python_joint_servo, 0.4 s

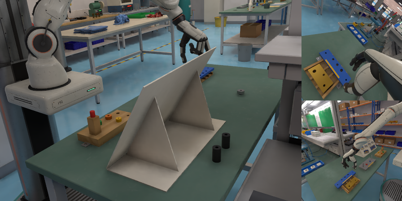R joints -61 30 94 -45 42 52, 430 561 113, -10 -4 -99, 92 37 -10, 68, tips 21 25 177, 34 122 178, 9 106 178, -14 57 93, -30 55 84. Torso joints 505. Base. Camera 1080 -645 465, -57 73 -37, 81 59 -7
arm.servo_j([-1.064, 0.521, 1.637, -0.778, 0.737, 0.910])
arm.gripper.move(0.068)
arm.move_thumb(0.021, 0.025, 0.177)
arm.move_index(0.034, 0.122, 0.178)
arm.move_middle(0.009, 0.106, 0.178)
arm.move_ring(-0.014, 0.057, 0.093)
arm.move_little(-0.030, 0.055, 0.084)
torso.move(0.505)
base.move(0.000, 0.000, 0.000)

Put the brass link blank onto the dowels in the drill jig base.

arm.servo_j([-1.265, 0.648, 1.538, -1.127, 0.993, 1.434])
arm.gripper.move(0.060)
arm.move_thumb(0.021, 0.030, 0.176)
arm.move_index(0.034, 0.114, 0.178)
arm.move_middle(0.009, 0.104, 0.178)
arm.move_ring(-0.014, 0.058, 0.094)
arm.move_little(-0.030, 0.056, 0.084)
